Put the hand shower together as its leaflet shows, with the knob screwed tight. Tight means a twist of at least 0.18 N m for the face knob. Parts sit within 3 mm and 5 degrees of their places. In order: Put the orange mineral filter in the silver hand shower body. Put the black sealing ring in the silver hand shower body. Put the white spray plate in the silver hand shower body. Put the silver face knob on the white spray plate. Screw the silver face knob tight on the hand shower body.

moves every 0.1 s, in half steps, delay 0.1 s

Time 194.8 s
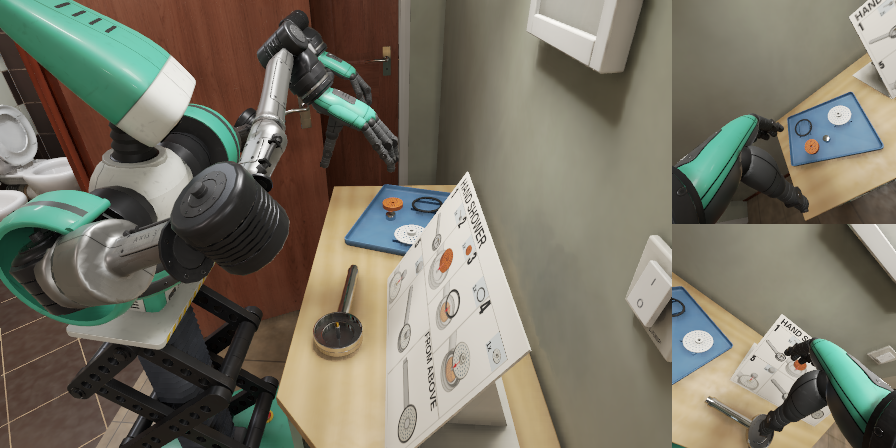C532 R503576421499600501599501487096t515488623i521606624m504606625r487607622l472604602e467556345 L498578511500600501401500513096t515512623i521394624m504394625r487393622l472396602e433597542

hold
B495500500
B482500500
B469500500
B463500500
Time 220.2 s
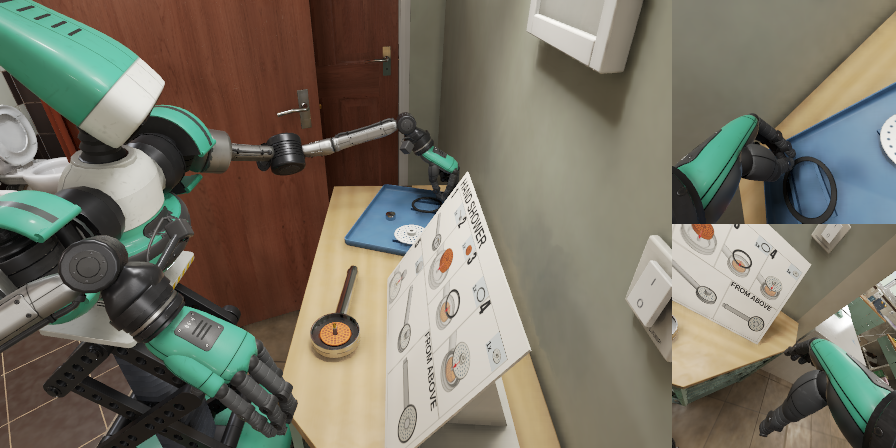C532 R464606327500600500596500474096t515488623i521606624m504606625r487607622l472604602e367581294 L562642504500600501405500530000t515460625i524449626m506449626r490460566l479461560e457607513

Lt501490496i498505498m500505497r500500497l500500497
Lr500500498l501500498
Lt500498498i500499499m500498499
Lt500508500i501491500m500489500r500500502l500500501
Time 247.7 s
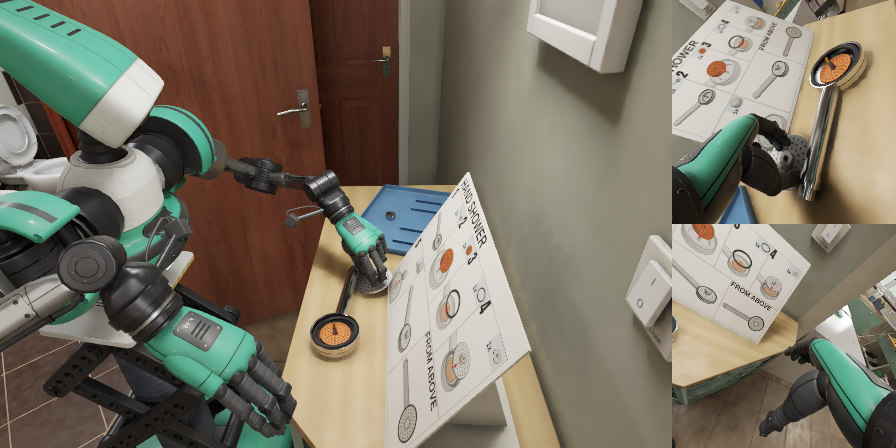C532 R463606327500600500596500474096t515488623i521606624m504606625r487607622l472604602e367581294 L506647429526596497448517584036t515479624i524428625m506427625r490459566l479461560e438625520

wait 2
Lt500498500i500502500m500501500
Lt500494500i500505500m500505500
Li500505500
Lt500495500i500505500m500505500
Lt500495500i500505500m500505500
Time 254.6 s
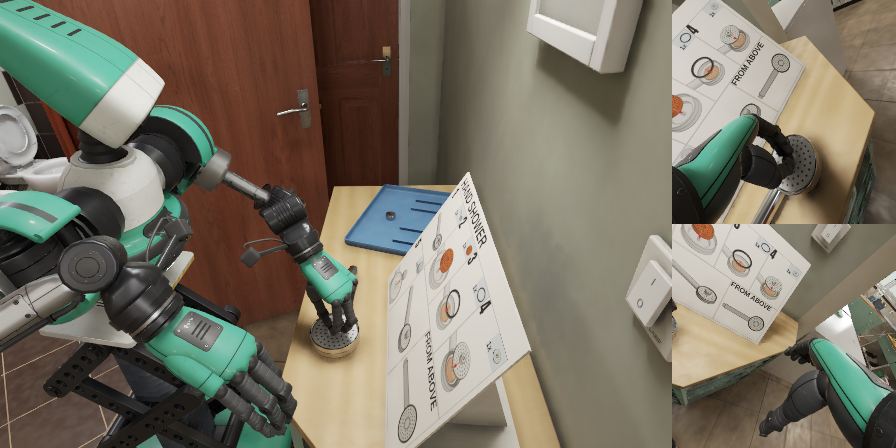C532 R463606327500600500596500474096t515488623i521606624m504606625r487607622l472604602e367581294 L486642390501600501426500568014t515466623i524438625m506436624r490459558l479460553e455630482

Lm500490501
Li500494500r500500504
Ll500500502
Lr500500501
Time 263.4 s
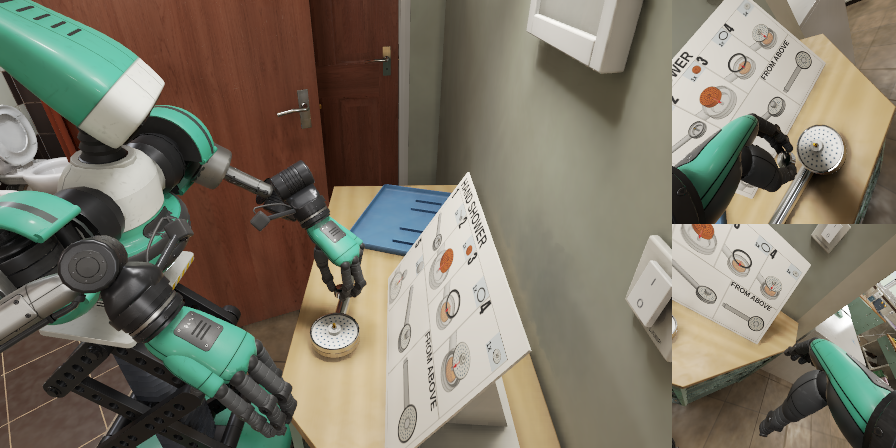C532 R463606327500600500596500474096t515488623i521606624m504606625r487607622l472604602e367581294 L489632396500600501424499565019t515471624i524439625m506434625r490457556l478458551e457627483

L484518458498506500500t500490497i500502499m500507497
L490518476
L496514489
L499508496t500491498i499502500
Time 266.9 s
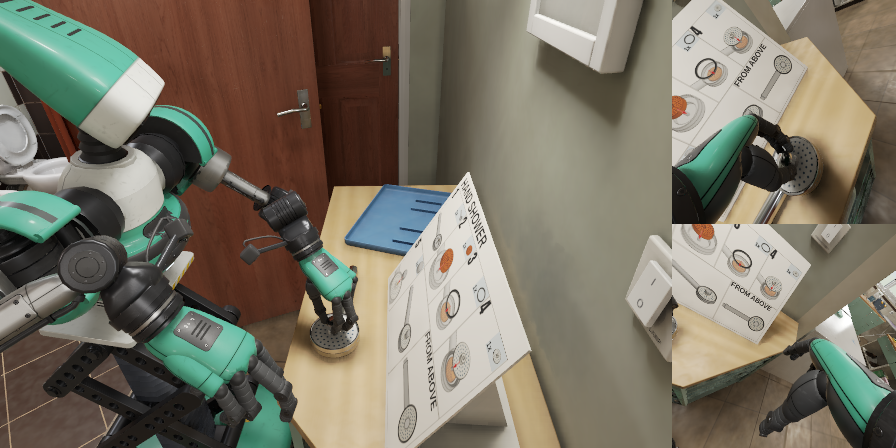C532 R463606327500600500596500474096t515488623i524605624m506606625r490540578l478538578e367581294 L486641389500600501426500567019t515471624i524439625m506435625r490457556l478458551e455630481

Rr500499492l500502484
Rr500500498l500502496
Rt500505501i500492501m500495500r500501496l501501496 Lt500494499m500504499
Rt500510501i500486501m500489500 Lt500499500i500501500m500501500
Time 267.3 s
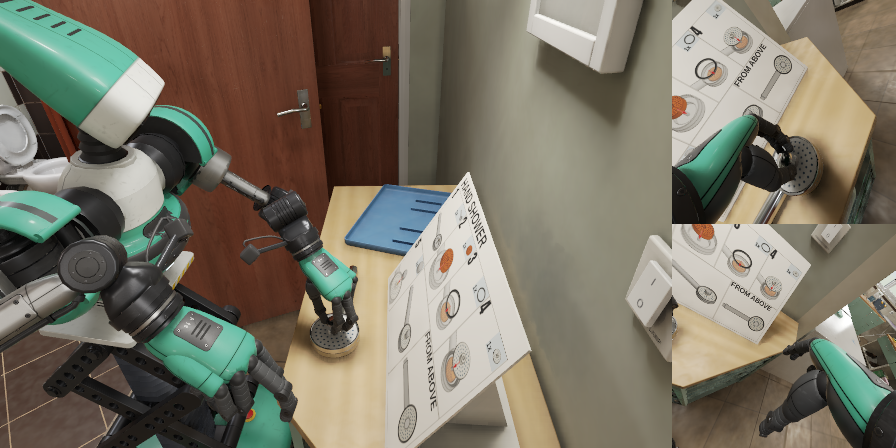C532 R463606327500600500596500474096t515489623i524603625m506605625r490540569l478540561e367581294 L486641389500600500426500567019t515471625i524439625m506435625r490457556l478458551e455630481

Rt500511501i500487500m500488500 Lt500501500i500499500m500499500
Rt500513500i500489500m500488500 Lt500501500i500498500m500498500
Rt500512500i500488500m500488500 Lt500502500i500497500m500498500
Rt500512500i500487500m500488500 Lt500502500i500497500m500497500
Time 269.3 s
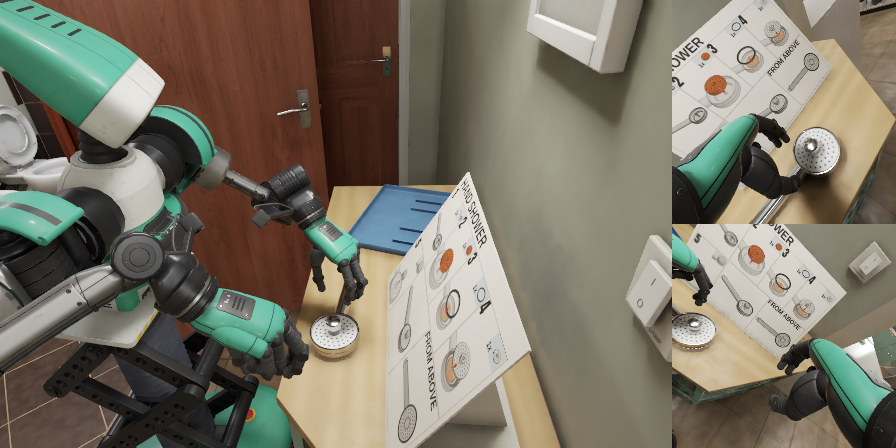C532 R470611345499600500600501503038t515520625i524573625m506573625r490540566l479539560e381579292 L490632406496599489414502552050t515486625i524421625m507420625r490459566l479461559e451631492

R529520575500464498500 L517502591484470509500
R527524574502466498500 L517508591484472509500
R526526576502466500500 L516516587484474509500
R525524574500466500500 L516526574486476508500
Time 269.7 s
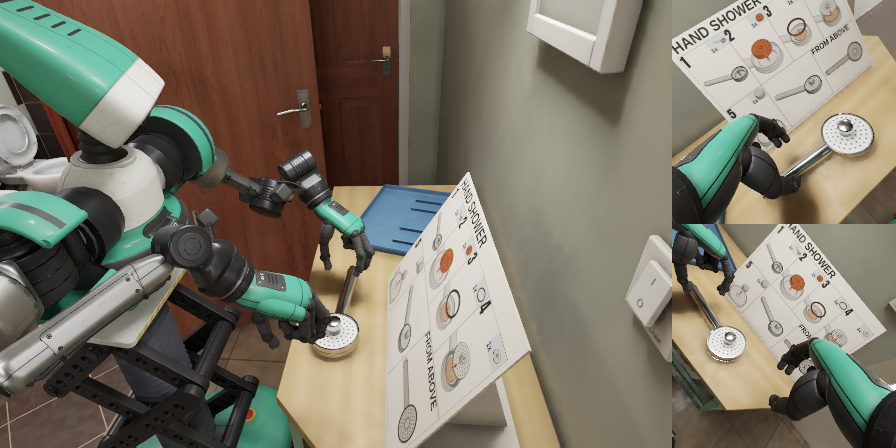C532 R476616361499600500596501528038t515520625i524573625m506573625r490540566l479539560e396579292 L493633424493597475405502533050t515486625i524421625m507420625r490459566l479461559e440634507

R525524572500464498500e565500512 L514532554491480506500
R526528566500464498500e562500516 L507530530493486505500
R525532564500466500500e562504518 L501526515495490503500
R524538566500466500500e563510522 L501518506498494502500
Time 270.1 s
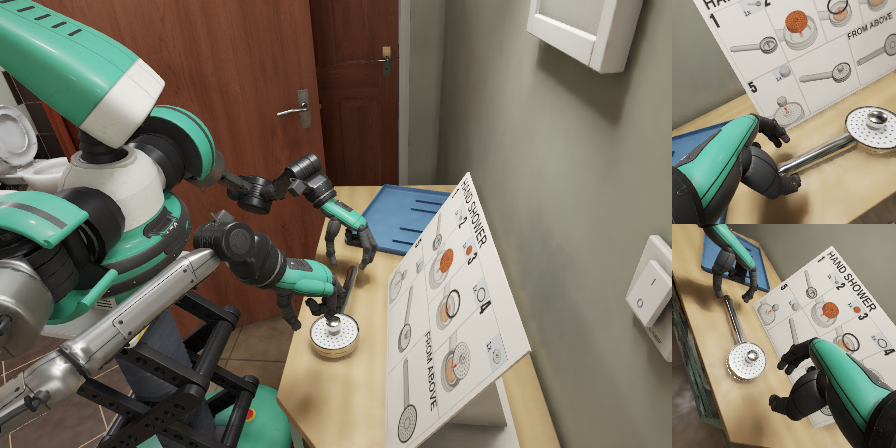C532 R482622376499600499585501552038t515520625i524573625m506573625r490540566l479539560e410580295 L495639431493595468402500522050t515486625i524421625m507420625r490459566l479461559e431636513

R523540561502468498500e555512523 L502510502498496500500
R521542551502472498500
R516540536500476500500
R510534520500482500500
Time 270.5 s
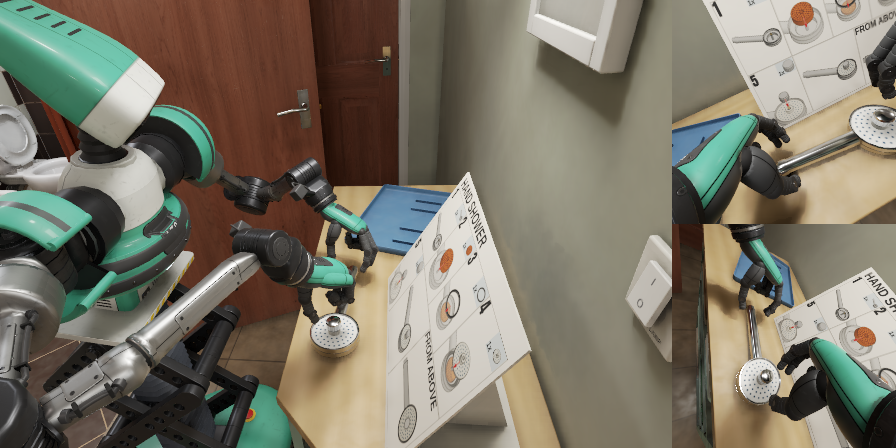C532 R487631387499600499572501569038t515520625i524573625m506573625r490540566l479539560e421583300 L495641432493594467402500520050t515486625i524421625m507420625r490459566l479461559e430636513

R506524511500488498500
R501514506500494498500
R499508504
R500504502500498500500
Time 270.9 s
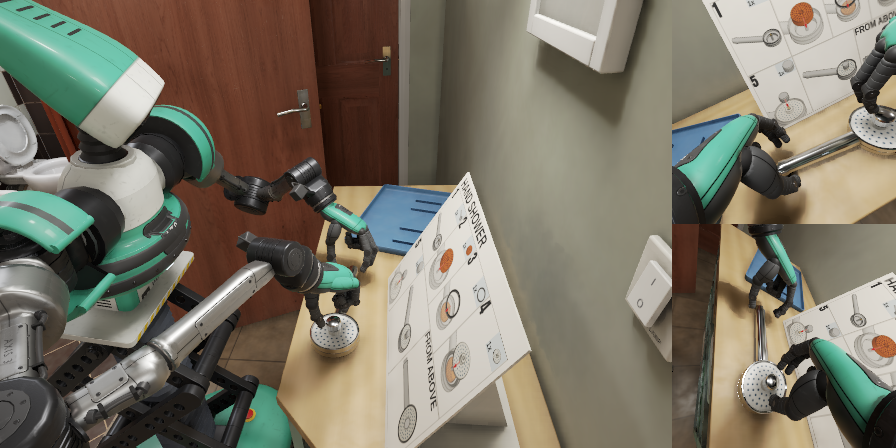C532 R487635389500600499568501573038t515520625i524573625m506573625r490540566l479539560e423584301 L495641432493594467402500520050t515486625i524421625m507420625r490459566l479461559e430636513

hold
hold
R499506504 L503508507
R499516506 L504520513500502500500
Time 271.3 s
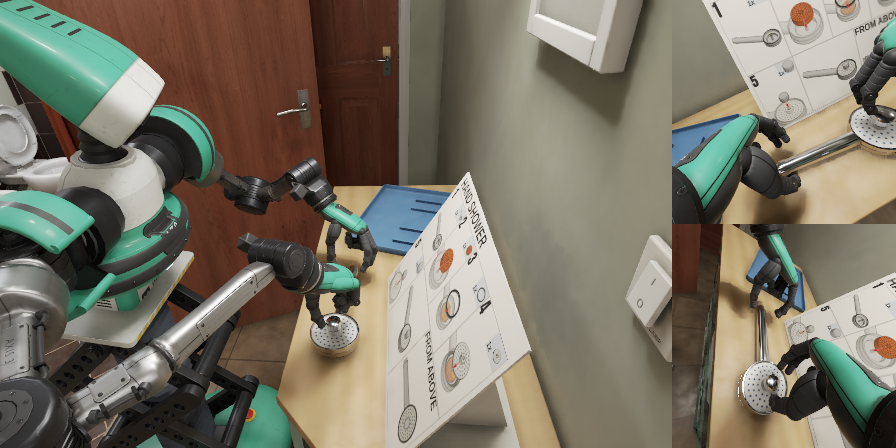C532 R487635389500600499567501574038t515520625i524573625m506573625r490540566l479539560e423585301 L496641432493594467402500520050t515486625i524421625m507420625r490459566l479461559e429636514

R501522506 L502530511
R501524506 L499532504500502500500
R499522504 L496526499
R500518500 L496518497
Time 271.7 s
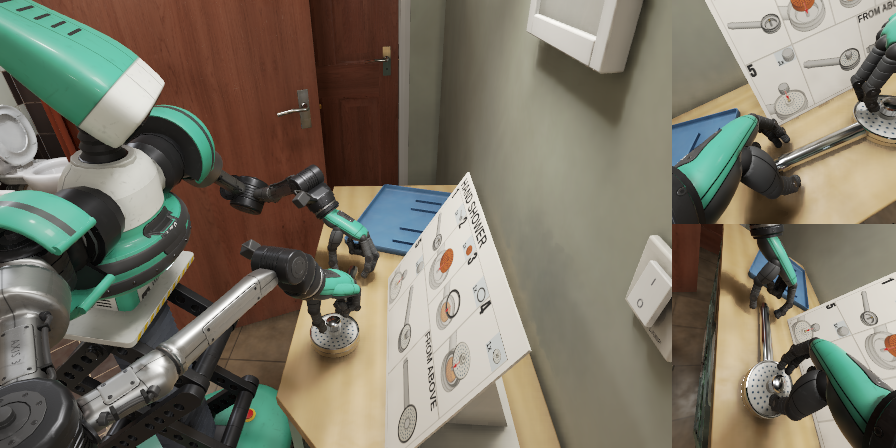C532 R488640391500600499567501574038t515520625i524573625m506573625r490540566l479539560e424587302 L496647433493594467402500521050t515486625i524421625m507420625r490459566l479461559e426637515

R500510498 L499510496
L499506496
R498500500 L500502498500502500500
hold
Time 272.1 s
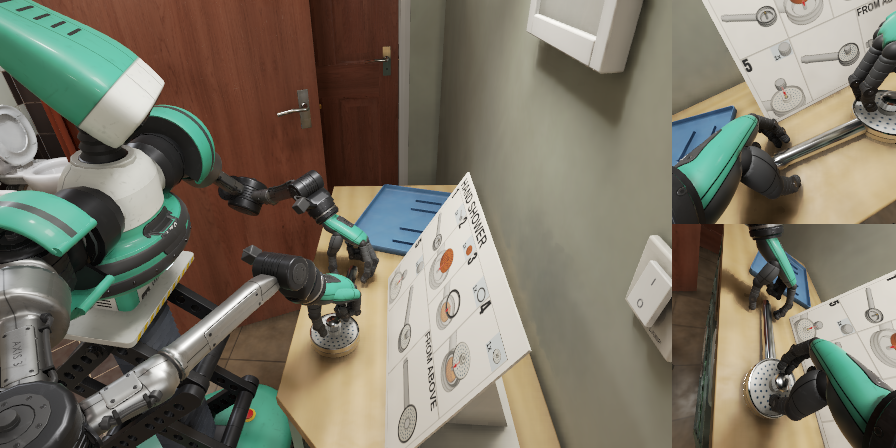C532 R488642390500600499567501574038t515520625i524573625m506573625r490540566l479539560e424587302 L495649433493594467402500522050t515486625i524421625m507420625r490459566l479461559e425637515

L500498500500500500500
hold
Rt500504500i500498500m500497500 Lt500497500i499503500m500502500
Rt500507500i500495500m500495500 Lt500495500i499505500m500505500
Rm500495500 Lt500495500i500505500
Rt500505500i500495500m500495500 Lt500495500i500505500m500505500
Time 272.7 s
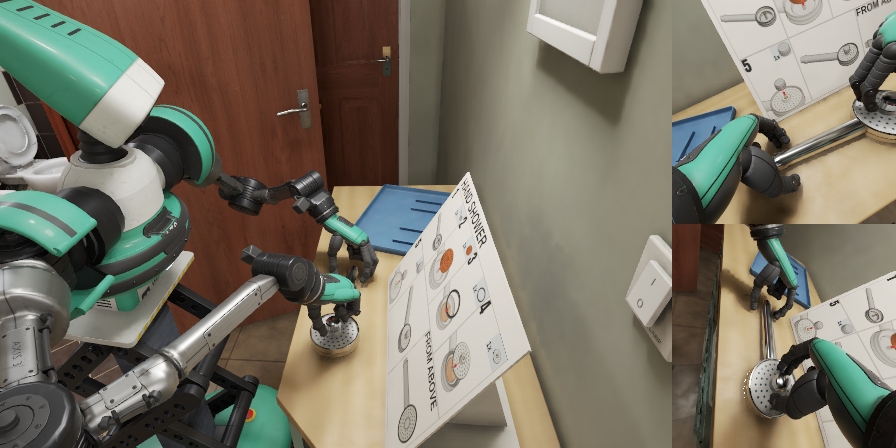C532 R487642390500600499567501574030t515525625i524570625m506570625r490540566l479539560e424587302 L495649433493594468402500522043t515483625i523425625m507424625r490459566l479461559e425637515

Rt500505500i500495500m500495500 Lt500495500i500505500m500504500
Rt500505500i500495500m500495500 Lt500495500i500505500m500505500
Rt500500499i500495500m500500499 Lt500495500i500505500m500504500
Rt500504499i500499500m500498499 Lt500495500i500505500m500504500
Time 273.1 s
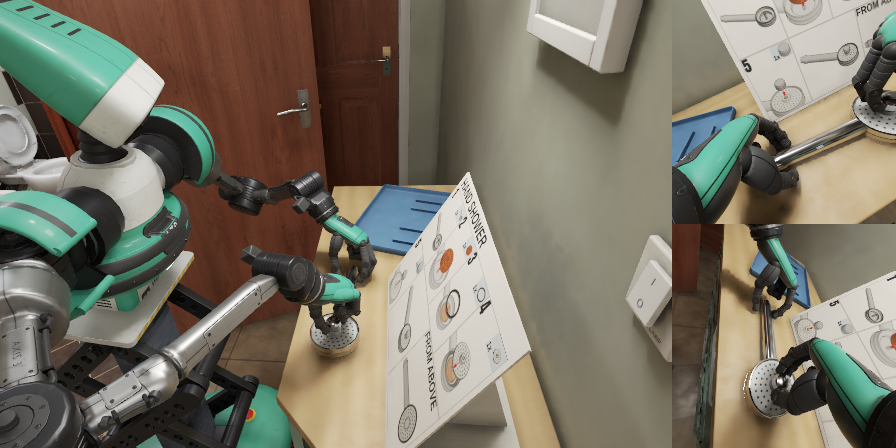C532 R487642390500600499567501574023t515528625i524565626m507566626r490540566l479539560e424587302 L495649433493594467402500522032t515477625i524431625m506430625r490459566l479461559e425637515

Rt501511497i499497499m500495498r500501498l500500498 Lt500495500i500505500m500504500
Rt501516496i499495498m499493498r500500497l501500497 Lt500494500i500505500m500504500
Rt501512497i499496498m499494498r500500497 Lt500494500i500505500m500504500
Rr500500497l501501497 Lt500500499i500500499m500505500
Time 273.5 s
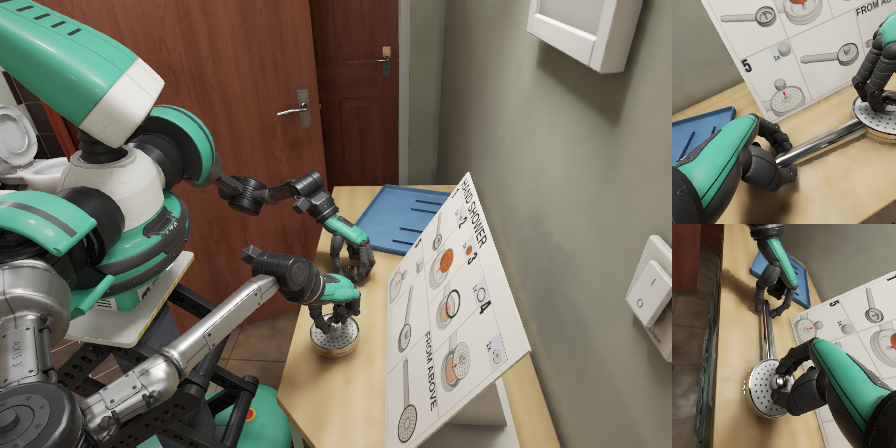C532 R487642390500600499567501574021t515529624i524564625m506566625r490540564l479539557e424587302 L495649433493594467402500522022t515472625i524436626m506434625r490459566l479461559e425637515

Ri499496499m500494498r500500497 Lt500500499i500500499m500505500
Rr500500497l500500498 Lt500491498i499505499m500501499
Rt501512497r500500497l500500498 Lt501483496i499508499m500502498r500500497l500499498
Lt501479494i499510498m499505497l501500497
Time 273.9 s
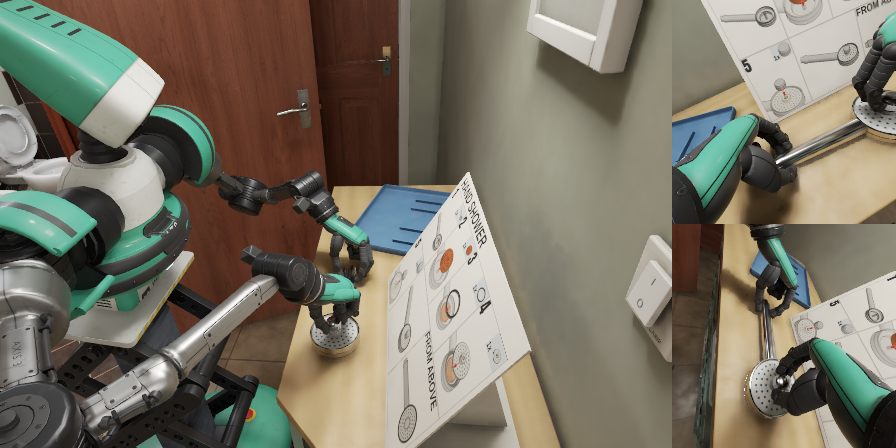C532 R487642390500600499567501574021t515529624i523564625m506566625r490540560l479540555e424587302 L495649433493594468402500522020t515472625i524436626m507436625r490459566l479461559e425637515

Ri499495499m500493498r500501497l500501498 Lt502482495m499507497r500500497l501499497
Rt501515495i499493498m500492497l500501498 Li498511497r500500497l501499498
R500498500500502500500t502519494i499491497m500490496 Lr500500497l501499498
R500500500500508500500t502520493r500501499l500501499 Lr500500497l500500498
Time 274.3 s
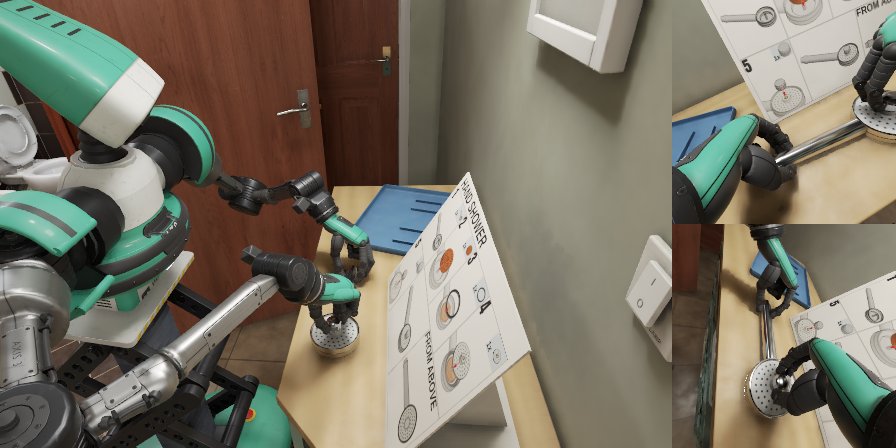C532 R487642390500600499567501574021t515529624i523564625m506566625r490541557l478541552e424587302 L496649433493594467402500522019t515470625i524436626m506436625r490459562l479460555e425637515

R502500500500526500500m499489496l500501499
R500500500500546500500r499501499 Lr500499497l500500498
R500500500500570500500r499501499
R500500500500588500500
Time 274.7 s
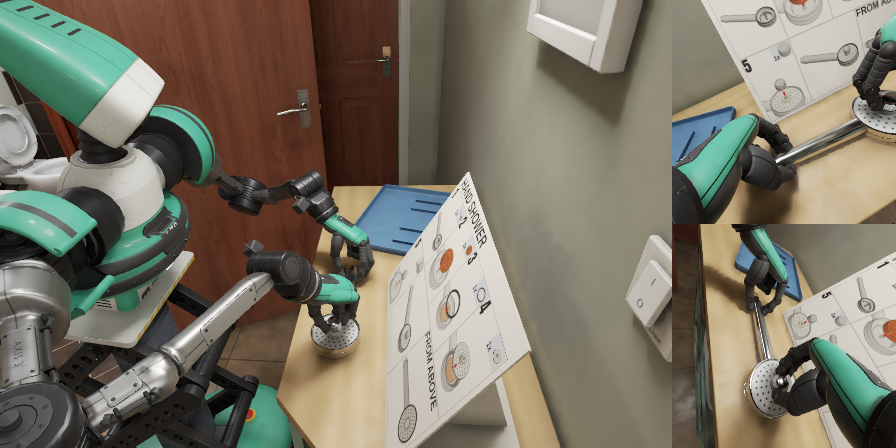C532 R488642390499600499583501555020t515530624i524564625m506566625r490542556l478542551e425588303 L495649432493594467402500522019t515470625i524436626m506436625r490459558l479460553e425637515

R500498500500596500500 L500500502t501483495r499499498l500499499
R500498500500598500500t501522492i498489496m500487495r500501500e563508553
R502500500500600500500t501523492
R502500500500600500500i498489497 Lr500499499l500499499
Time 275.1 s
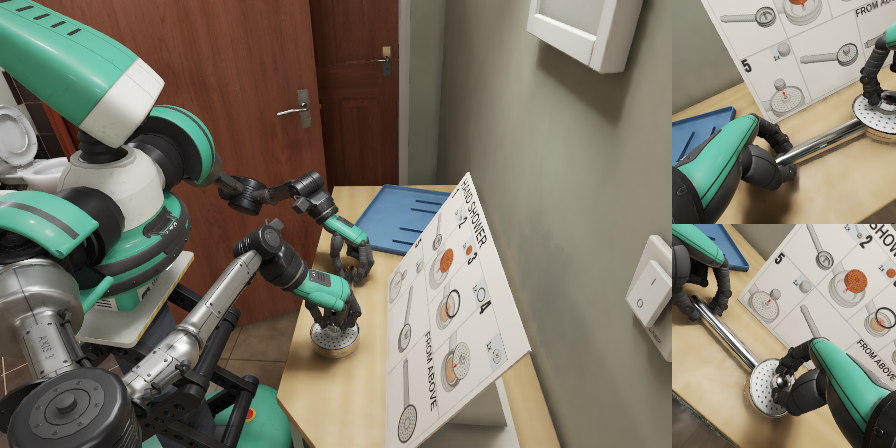C532 R487642390499600501599501489019t516530624i524564625m506565625r490543556l478542551e437591313 L495649432493594467402500522019t515470625i524436626m506436625r490458556l478459552e425637515

R500500500498598500500e569482578
R498500500498598502500e564444581
R498500500498598502500e555428584
R498500500500598500500e542428579
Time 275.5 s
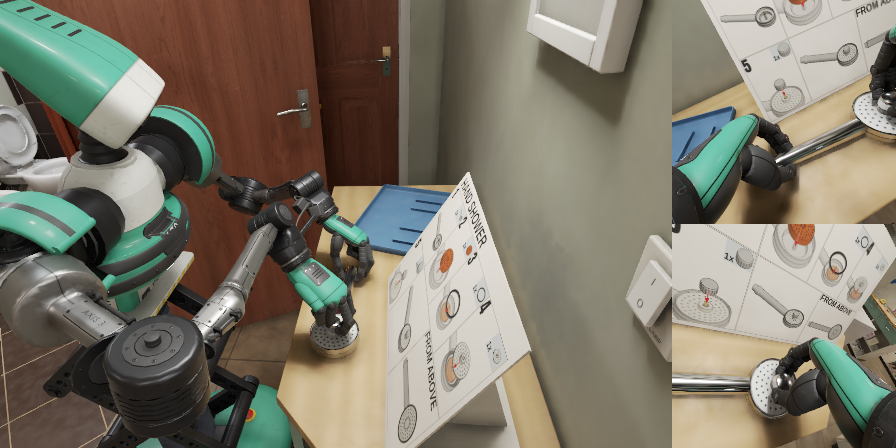C532 R487642390500600501567501426019t516530624i524563625m506565625r490543556l478542551e450582329 L495649432493594467402500522019t515470625i524436626m506436625r490457556l478458551e425637515

R498500500500598500500e531430575
R500498498500598502500e521434571
R500498498500598502500e512436565
R498498498500600500500e507462548
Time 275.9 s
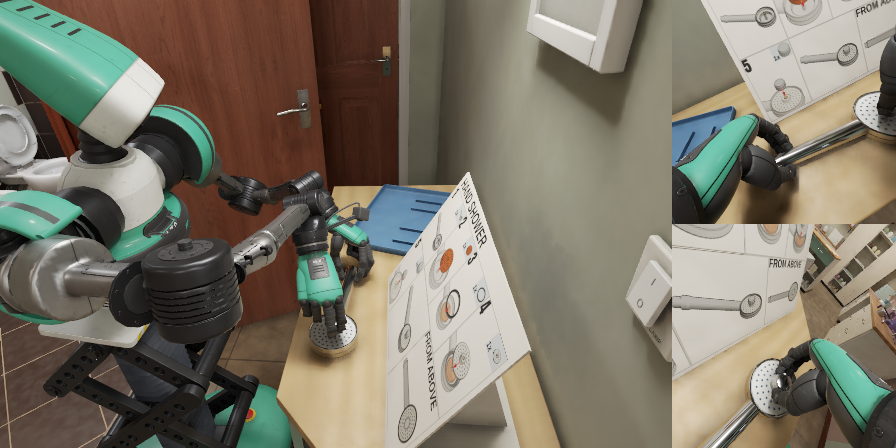C532 R487642390501600500502500400019t515530624i523563625m506565625r490543556l478542551e455568344 L495649433493594467402500522019t515470625i524436626m506436625r490457556l478458551e425637515

R500498500502600498500
R500500500502598500500
R500500500502596500500
R500500500502596500500e500514490
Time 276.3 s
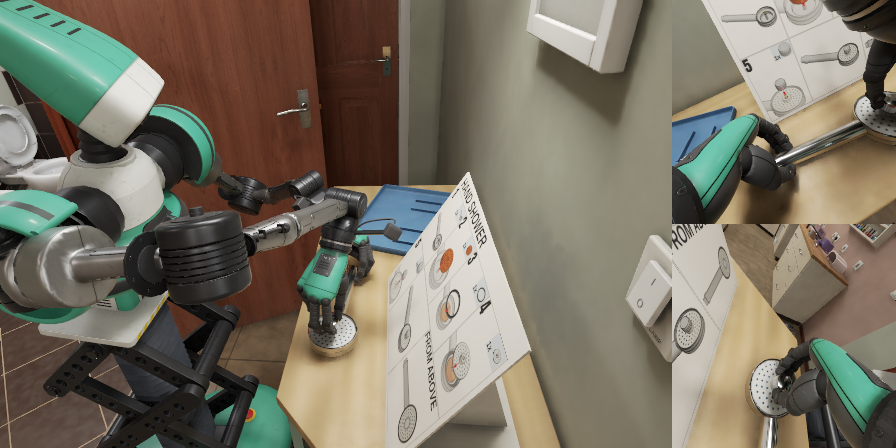C532 R486642390501600499435500424019t515530624i523563625m506565625r490543556l478542551e456571347 L495649433493594467402500522019t514470625i524436626m506436625r490457556l478458551e425637515

R500500500502598500500e495496483
R500498500502598498500
R500498500500598498500 Li499512496
R502500500502598500500
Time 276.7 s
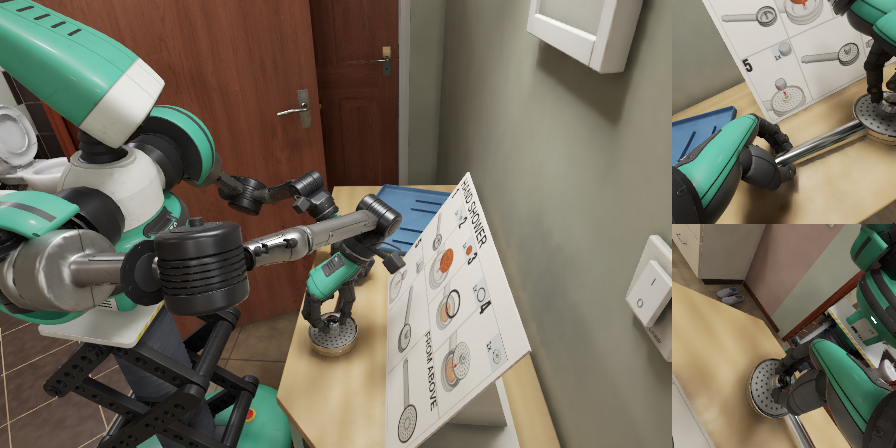C532 R486642391501600499401501485019t515530624i524563625m506565625r490543556l478542551e455571341 L496649433493594467402500521019t514470625i524436626m506436625r490457556l478458551e425637515

R502500502502598500500t500520494i499492497m500489496
R500498502502594498500t499517495i499493498m500490497
R500498502502582498500t499520494i498491497m500489496
R500498502502564500500t500522492i498490497m500488495
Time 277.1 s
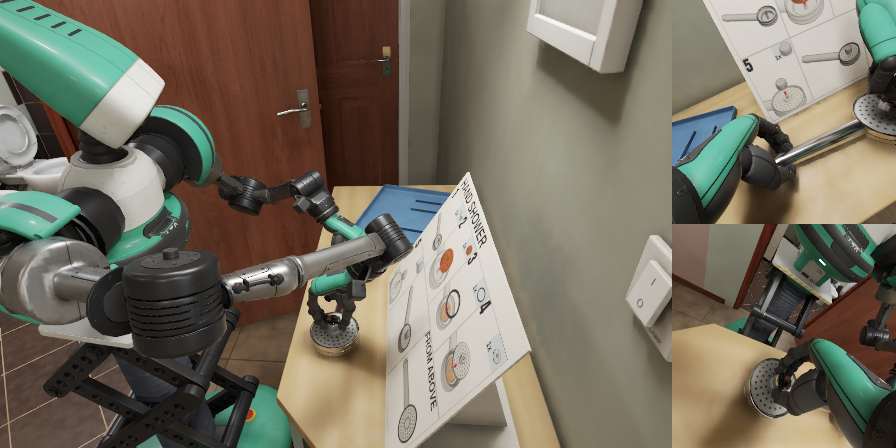C532 R487642391501600499415501553020t515530624i524563625m506565625r490543556l478542551e449572328 L496649433493594468402500521019t514470625i524437626m506436625r490457556l478458551e425637515

R500498502500536500500t500520493i498492497m500490496
Rt501523492i498491497m500489495
Rt501524492i498490497m499488495 Lt503483495m500506498
hold
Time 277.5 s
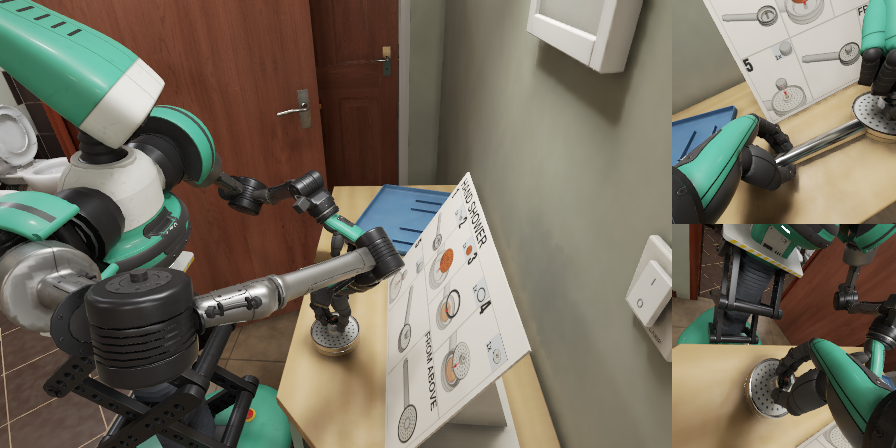C532 R487642391500600499429501571020t515529624i523563625m507565625r490543556l478542551e446571324 L496649433493594468402500521019t514470625i524437626m506436625r490457556l478458551e425637515

Rt500518494i499493498m500491497
R498498500500496500500t500506498i500498499m501497499
R498500500500492500500t500499500i500501500m501500500
R498500502500480500500t500499500i500501500m500501500
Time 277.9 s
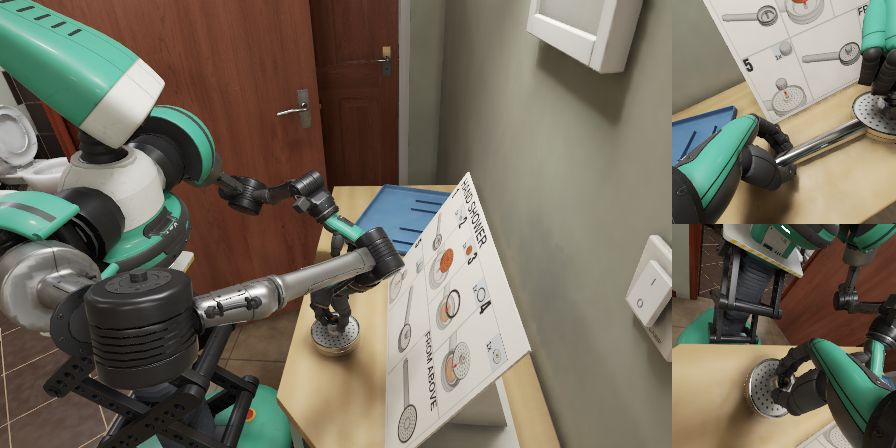C532 R487642391500600499429501570021t515528624i524563625m507565625r490543556l478542551e447572325 L496649433493594468402500521019t515470625i524437626m506436625r490457556l478458551e425637515

R500500502500464500500t499499500i500502500m500502500
R500502500500436500500t499499500i500503500m500503500
R500502500498408500500t499495500i500506500m500506500r500499501l500499501
R500500500498394500500i500507500r500500503l500500503
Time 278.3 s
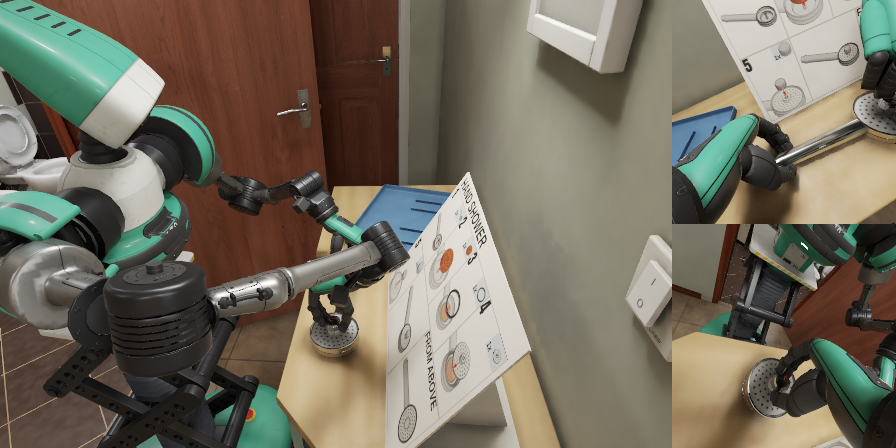C532 R487642391501600500409501542027t515526625i524566625m507568625r490543556l478542551e452573333 L495649433493594467402500521019t515470625i524437626m506436625r490457556l478458551e425637515

R500500500498392500500i500504500r500499504l500499504e525490570
R498500498498392500500t500499500r500497505l501498506
R498498498498390500500r500497504
R498500500498390502500r500498503l500500502
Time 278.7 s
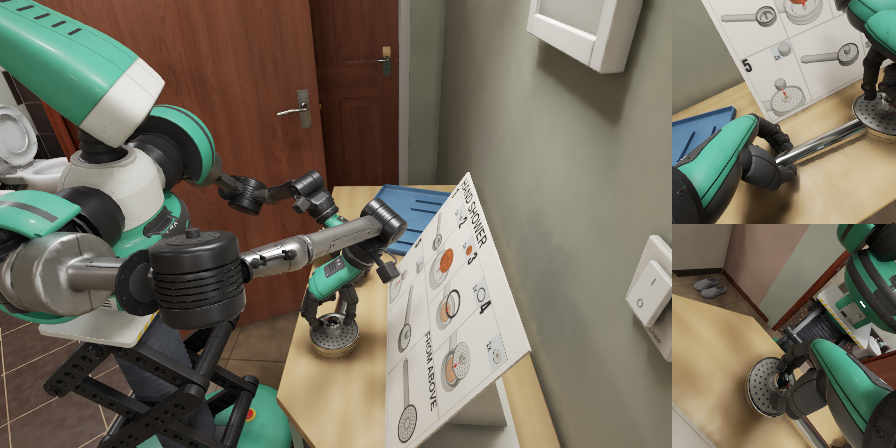C532 R486642391502600501406502467036t515521625i524572625m507572625r490540562l478540557e456571345 L495649433493594467402500522019t515470625i525437626m506436625r490457556l478458551e425637515

R498500500496392501500r500500502l500500502
R500500500496392499500r500500502
R498498500498392500500e494466501
R498498500498392500500r500501502l501499501
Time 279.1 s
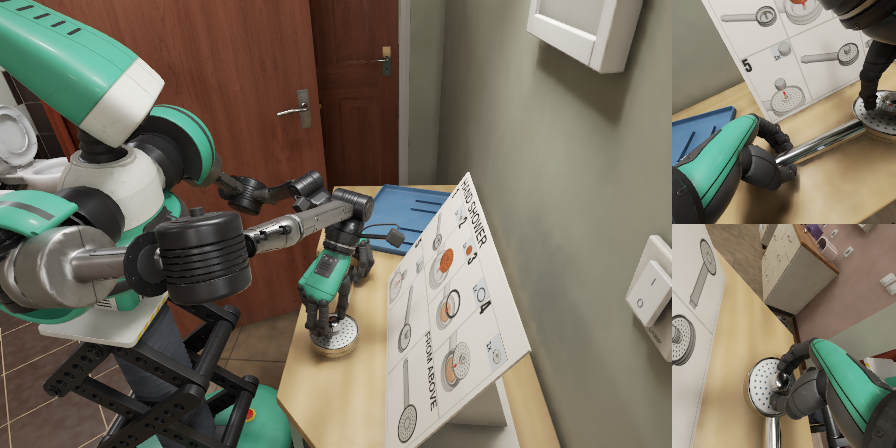C532 R486642390501600501457501410036t515521625i524572625m507572625r490539565l478540559e455566347 L495649433493594467402500522019t515470625i525437626m506436625r490457556l478458551e425637515

R500500500498392500500
R500498500498394500500
R500498498498394500500
R500498500498394500500e468466445
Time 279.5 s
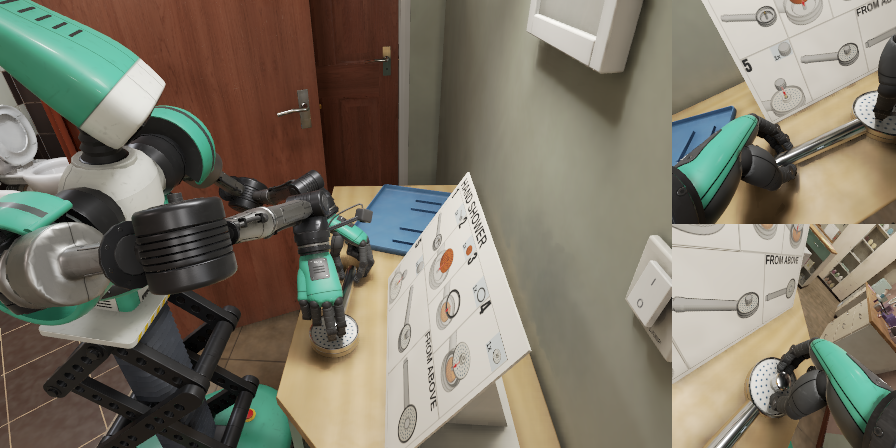C532 R487642390501600501534501406036t515521625i524572625m507572625r490540566l479539560e451559340 L495649433493594467402500522019t515470625i525437626m506436625r490457556l478458551e425637515

R500498500500396500500
R498498500500396500500
R498500500500394500500
R500498498500394500500e440498419
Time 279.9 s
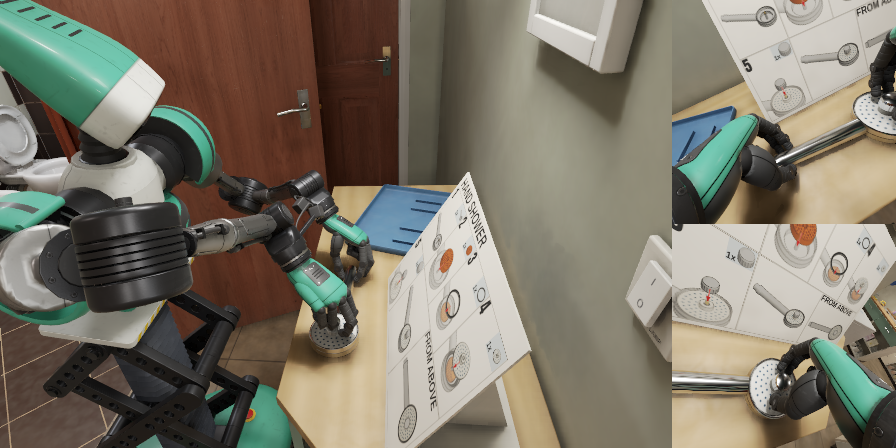C532 R487642390500600500590500457036t515521625i524572625m507572625r490540566l479539560e442555325 L495649433493594467402500522019t515470625i525437626m506436625r490457556l478458551e425637515

R500498498500396500500
R500498498502398500500e437524423
R500500498502402500500
R502500498502416500500e463524458
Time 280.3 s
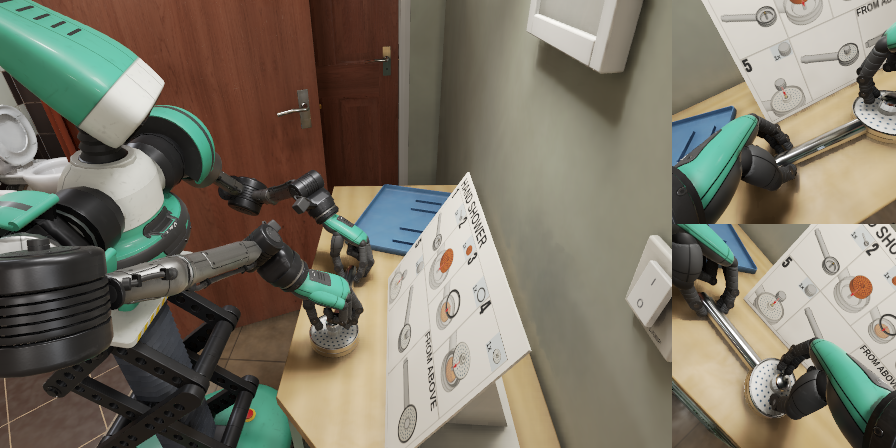C532 R487642390499600499595501532036t515521625i524572625m507572625r490540566l479539560e430558311 L495649433493594467402500522019t515470625i525437626m506436625r490457556l478458551e425637515

R502498498502430500500e477538469
R502500498502456500500
hold
hold
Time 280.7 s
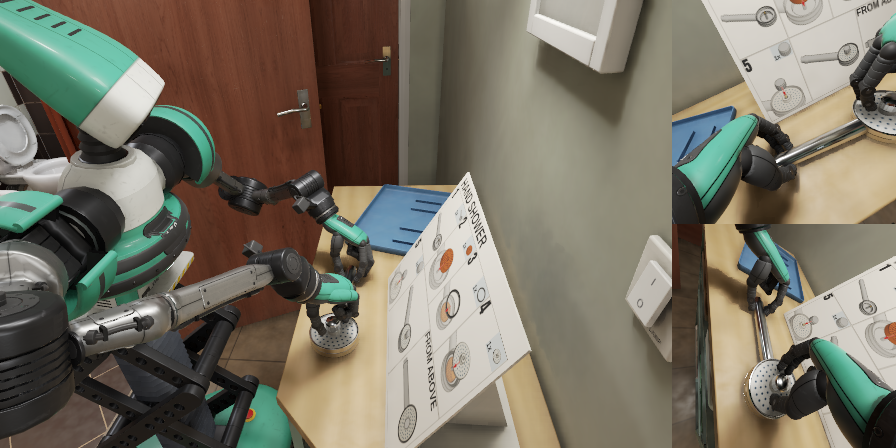C532 R487642391500600499573501568036t515521625i524572625m507572625r490540566l479539560e427562307 L495649433493594467402500522019t515470625i525437626m506436625r490457556l478458551e425637515

hold
Rt500506500i500496500m500495500
R500500500500502500500
Rt500506500i500496501m500495500
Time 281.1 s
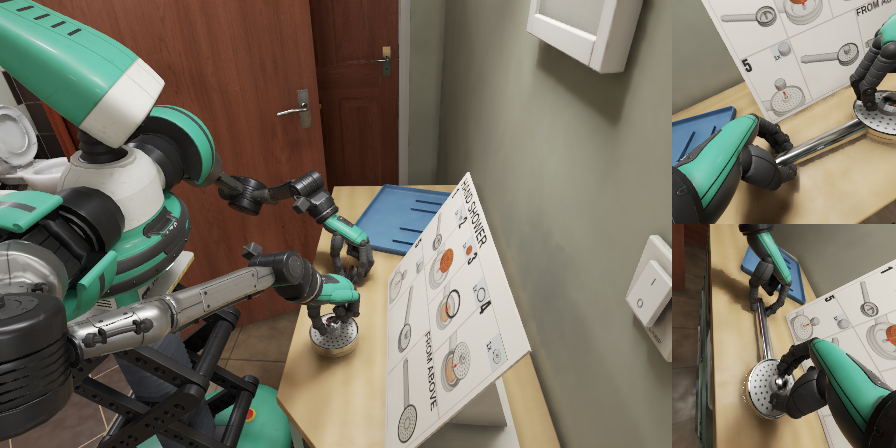C532 R488642390500600499573500568028t515526625i524569625m507568625r490540566l479539560e427562307 L495649433493594467402500522019t515470625i525437626m506436625r490457556l478458551e425637515

R500500500500506500500t500506500i500496501m500495500
R500500500500524500500t500500499i500495500m500495500
R500500500500546500500t500500499i500493499m500497499 Lt502484496i497512496m500505499
R500500502500570500500i500493499m500500499
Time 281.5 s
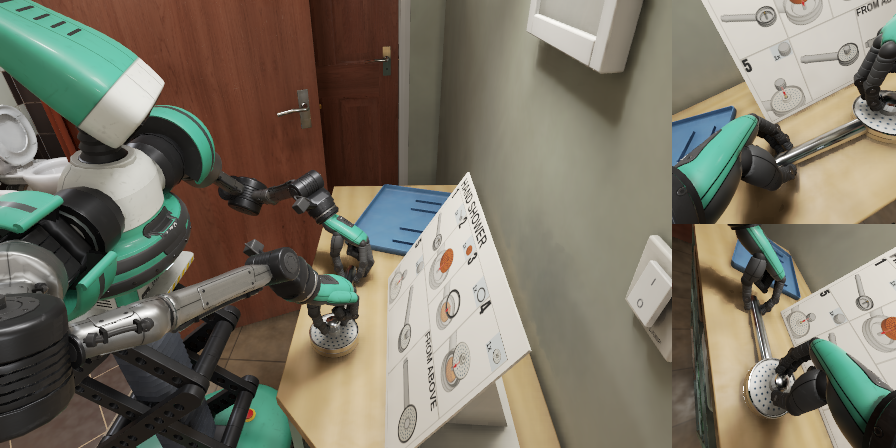C532 R487642390499600500584501554023t514526624i524564626m507565626r490540566l479539560e428563307 L495649433493594467402500522019t515471625i524437626m506436625r490457556l478458551e425637515

R500500500500588500500t501511498i499496499m499495498r500500499l500500499
R500498500500598500500t502521495i498493498m499491497r500500497l500500497
R500498500500600498500t503527491i497490496m499488495l501500497e563494563
R502498500500600498500i498488495r500500497
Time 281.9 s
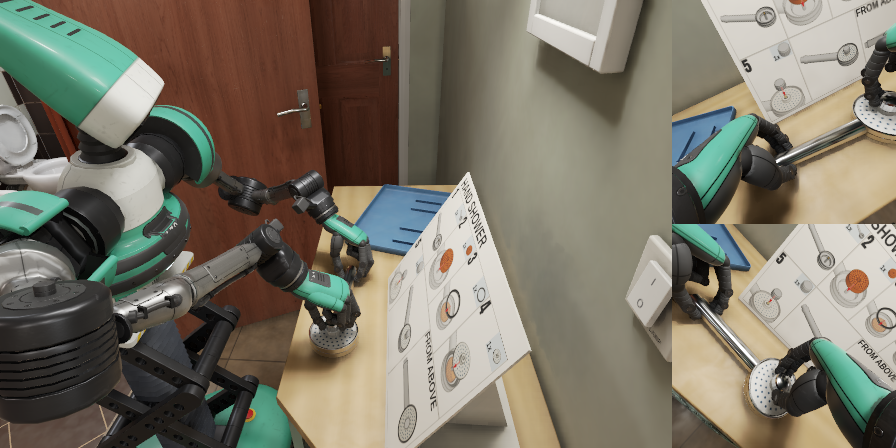C532 R487642390500600501599500490020t514529624i524563626m506564625r490540564l479539558e437564316 L495649433493594468402500522019t515471625i523437626m506436626r490457556l478458551e425637515

R502498502500600500500i498487495m500487495r500500497l501501497
R502500502500600502500t503524492
R500500500498598502500r500500497l500500498
R498498500498598502500r500500497l500500498e538500577
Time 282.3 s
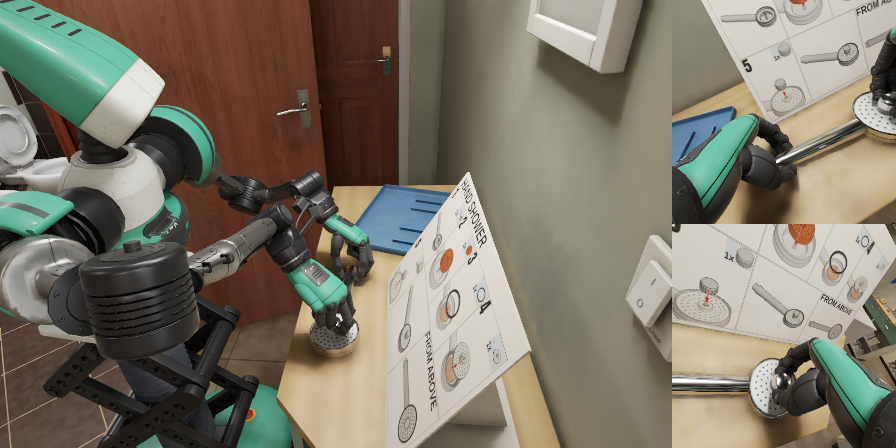C532 R487642390501600501568500426019t514529624i524563625m507564625r490540561l479540555e449566331 L495649433493594468402500522019t515471625i523437626m506436626r490457556l478458551e425637515

R498500500500600502500e527472581
R500498500500600500500r500501498l500501498e518464575
R500498500500598500500e515482562
R500498500500598500500
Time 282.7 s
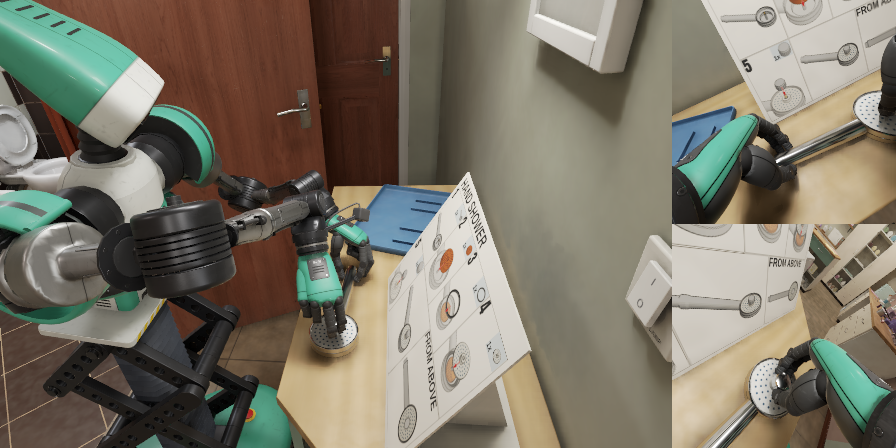C532 R486642390501600500502500400019t514529624i524563625m507564625r490541558l479540552e454561346 L495649433493594467402500522019t515471625i523437626m506436626r490457556l478458551e425637515

R502498500500598500500r500501499l500501499
R502500498502598500500
R500500498502598500500
R500500498500598500500r499501499l500501499
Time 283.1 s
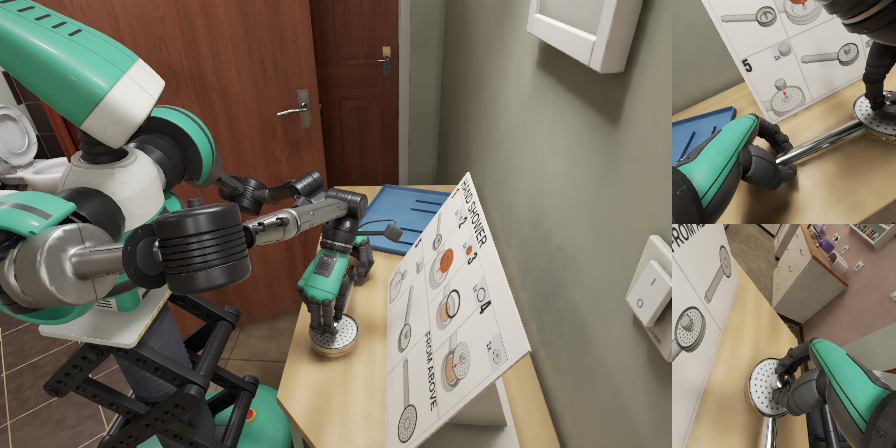C532 R486642390501600500435501424019t514529624i524563625m507564625r490542557l478541551e456568348 L495649433493594468402500522019t515471625i523437626m506436626r490457556l478458551e425637515

R500500500500598500500
R500498500500598498500
R500498500502598498500e488506457
R500498500502598498500t503517495i498491498m499490497r500501499
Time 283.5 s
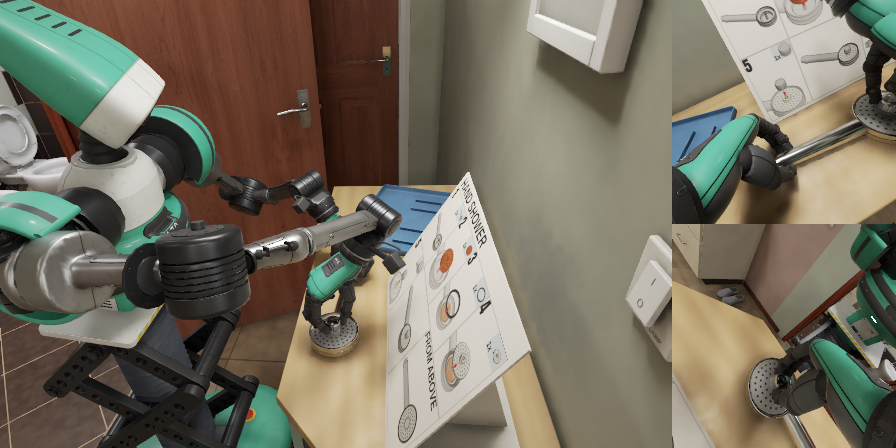C532 R486642391501600499401501486019t514529624i525563625m507564625r490542556l478542551e455571343 L496649433493594468402500522019t515471625i523437626m506436626r490457556l478458551e425637515

R500498500500598500500
R498500500500598500500
R498500498502596498500t502519494i498490496m500490496
R500500498502582498500m500491496
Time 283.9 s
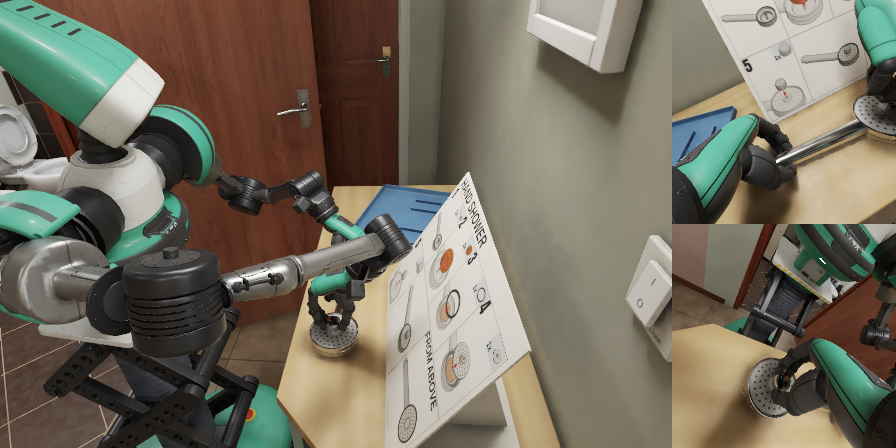C532 R487642391501600498416502554019t516529624i524563626m506563626r490543555l478542551e449572329 L496649433493594467402500522019t515471625i523437626m506436626r490457556l478458551e425637515

R500500500502564500500t501522493i498489496m500490495
R500498502500536500500t502524492i497488496m500489495
Rt501518495i498491498m500492497
hold
